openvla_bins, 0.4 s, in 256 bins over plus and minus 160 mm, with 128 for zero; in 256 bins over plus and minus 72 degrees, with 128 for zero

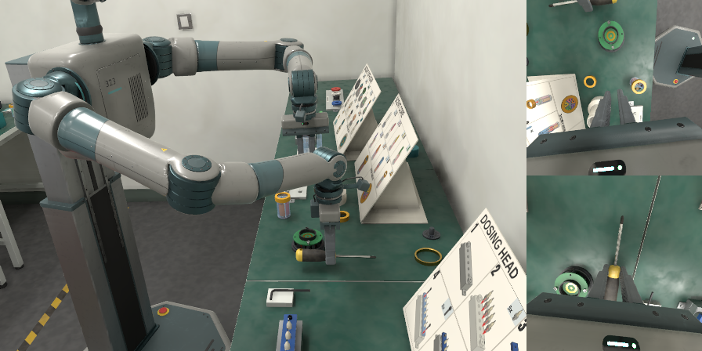R 173 205 1247, 8 90 43, -9 44 -89, 26. L 130 -17 1419, 9 90 44, -100 6 7, 16. Base. Camera 780, -9 -90 -44

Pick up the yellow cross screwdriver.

126 126 128 129 130 132 33 128 128 128 128 128 128 32 128 128 128
